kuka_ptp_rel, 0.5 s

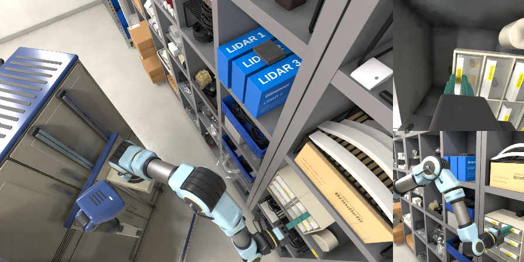R joints 102 58 -11 96 119 85 -63, 149 -825 1030, 71 -71 0, 0 0 -100, 14. Torso joints 729. Camera -53 -576 1927, 44 24 -87, 29 -95 -12

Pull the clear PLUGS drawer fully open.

PTP_REL {A1 3.31, A2 -1.21, A3 -1.63, A4 3.96, A5 -3.36, A6 4.15, A7 -1.62}
GRIP(0.0)
